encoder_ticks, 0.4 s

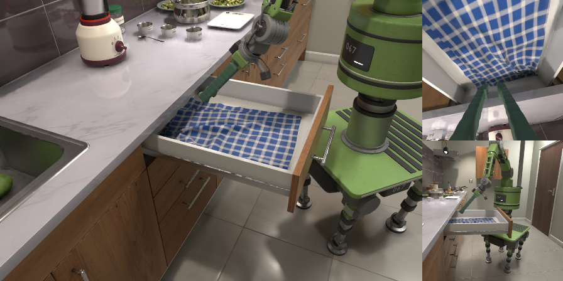R joints -10 54 106 -94 34 149, 725 -66 876, 41 -49 -77, 78 63 2, 27. Torso joints 73. Camera 1032 887 1440, -24 -75 -61, -94 33 -4
1937,2666,3249,976,2431,3746,27,73

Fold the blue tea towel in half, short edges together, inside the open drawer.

1993,2619,3345,957,2404,3786,40,73
